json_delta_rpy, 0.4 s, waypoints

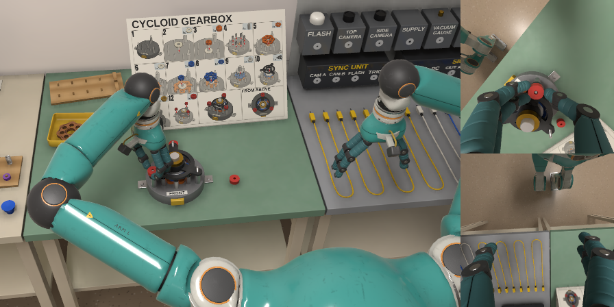R 346 -136 205, 0 0 -100, 0 100 0, 126, tips 0 -75 146, 12 74 147, -12 74 147. L 489 330 91, -2 -2 -100, 75 66 -3, 20, tips 0 19 144, 12 -18 146, -12 -18 146. Base. Camera -420 301 1081, 68 -12 -72, -13 -99 4

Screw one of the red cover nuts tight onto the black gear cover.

{"left": {"position": {"x": -1.7, "y": -0.3, "z": -0.3}, "rotation": {"roll": 0.1, "pitch": 0.0, "yaw": 54.7}, "grip": 0.15, "thumb": {"thumb_x": 0.0, "thumb_y": -0.2, "thumb_z": 0.4}, "index": {"index_x": 0.0, "index_y": 1.3, "index_z": 0.4}, "middle": {"middle_x": 0.0, "middle_y": 2.0, "middle_z": 0.0}}, "base": {"forward": 0.1, "left": -0.1, "turn_left": 0.0}}
